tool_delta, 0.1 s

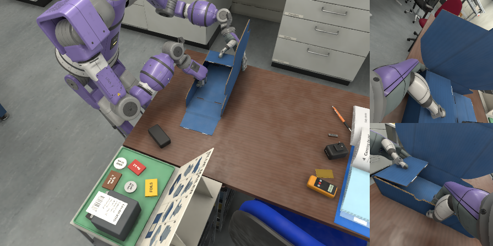R 20 988 976, -1 97 26, 93 10 -35, 0, tips 15 38 124, 21 50 125, 4 52 125, -12 50 121. L 172 960 1056, -37 34 -86, -88 -42 21, 96, tips 18 11 122, 21 -107 124, 4 -115 124, -14 -121 116. Base. Camera 1771, -3 80 60, 100 4 0

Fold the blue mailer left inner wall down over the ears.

R500500504500500500501t505529487i499481491m500499500r501496498 L499500495515496499500t496499500i500500500m500499500r500499500 B500500500
